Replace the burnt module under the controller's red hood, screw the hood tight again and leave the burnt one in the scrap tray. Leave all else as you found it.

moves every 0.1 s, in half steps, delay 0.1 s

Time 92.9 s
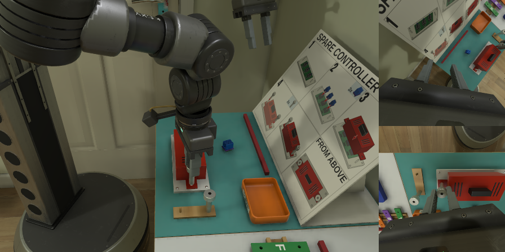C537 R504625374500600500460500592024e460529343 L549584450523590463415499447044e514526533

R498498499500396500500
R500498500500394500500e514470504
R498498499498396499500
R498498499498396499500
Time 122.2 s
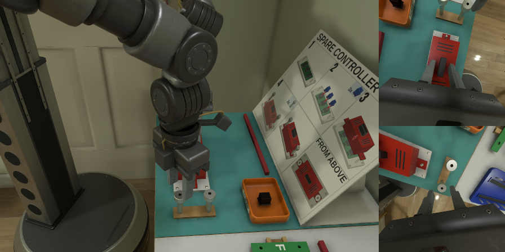C537 R498620355500600500562500422039e457511332 L502625395504590457400500491033e499546486

R499532502498468499500e501524507 L509432537e528480544
R502528501501464498500e495526502 L520424549
R498518499500450500500e500514504 L545436556
R500504500500434500500e501504503 L566456557
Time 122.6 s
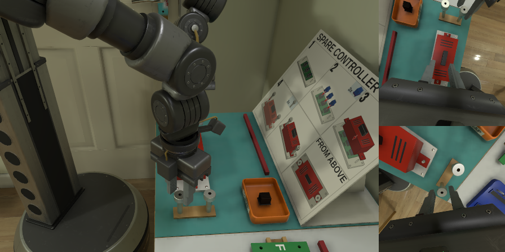C537 R498626355500600500578500438034e458516334 L504612403504590456400500491033e505542494

R500500500500428500500 L581470559
R500500500500432500500 L586474557
R500500500500456500500 L586476557
L584476556
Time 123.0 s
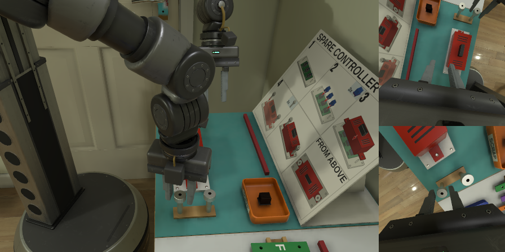C537 R498627355500600500598500483034e458515335 L520604415504590457400500491033e511535506

R500500500500498500500 L584476556
L587476555
L586478557
L580478552
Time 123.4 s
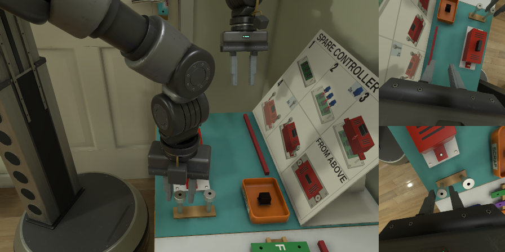C537 R498627355500600500600500490034e459514335 L539599427504590456400500491033e514528513

L550486534
hold
hold
hold
